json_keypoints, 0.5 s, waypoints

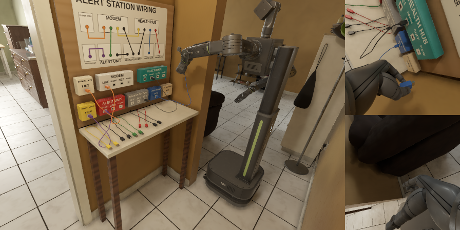R 208 -221 819, -3 94 -33, 70 -21 -68, 81, tips 13 -10 103, 18 89 104, 3 89 105, -11 90 102, -24 88 86. L 444 402 1116, 53 -78 -35, -22 -52 83, 2, tips 14 -28 104, 13 -49 106, 6 -38 52, -9 -36 47, -18 -35 43. Base. Camera -379 1409 1386, 59 -68 -44, -73 -68 7
{"right": {"points": [212.1, -334.4, 858.4, 173.0, -210.4, 853.1, 243.7, -231.9, 784.9], "thumb": [12.6, -10.3, 103.3], "index": [17.7, 89.0, 104.3], "middle": [3.3, 89.5, 105.3], "ring": [-10.5, 89.9, 102.2], "little": [-23.7, 87.9, 85.8]}, "left": {"points": [380.5, 494.9, 1157.5, 441.1, 395.9, 1125.1, 446.0, 407.4, 1106.6], "thumb": [13.9, -28.4, 104.3], "index": [13.2, -48.6, 105.6], "middle": [5.5, -38.1, 52.3], "ring": [-8.8, -35.7, 47.0], "little": [-18.1, -34.6, 42.7]}, "base": [0.0, 0.0, 0.000]}

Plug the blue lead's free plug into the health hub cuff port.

{"right": {"points": [212.9, -334.9, 858.8, 173.0, -211.1, 853.1, 243.6, -232.4, 784.6]}, "left": {"points": [380.4, 493.9, 1158.1, 441.2, 395.4, 1124.6, 445.7, 406.0, 1107.8], "thumb": [15.7, -43.9, 98.1], "index": [16.0, -32.7, 99.4], "middle": [5.5, -38.2, 52.3], "ring": [-8.5, -35.5, 47.2], "little": [-17.7, -34.6, 42.7]}, "base": [0.0, -0.2, 0.000]}
